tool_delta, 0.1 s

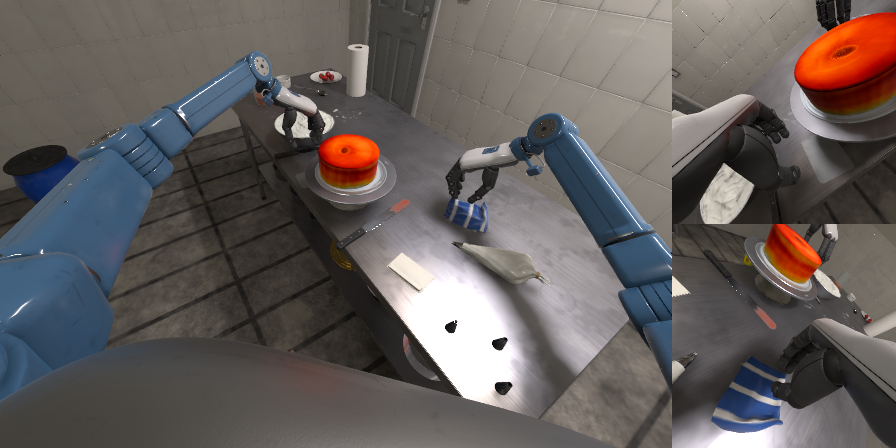R 418 587 645, 2 100 -1, -84 2 55, 28, tips 21 42 176, 29 91 178, 6 91 178, -18 92 172, -39 95 155. L -114 520 862, 0 100 0, -91 0 -40, 60, tips 21 -26 177, 30 -107 178, 6 -107 178, -18 -108 172, -39 -110 155. Camera 652, 0 75 66, 100 0 0

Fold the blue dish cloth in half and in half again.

R502503500500500499501t500500500i501500500m500500500r500499500l500499500 L500500500500500500501t500500500i500500500m500500500l500500500
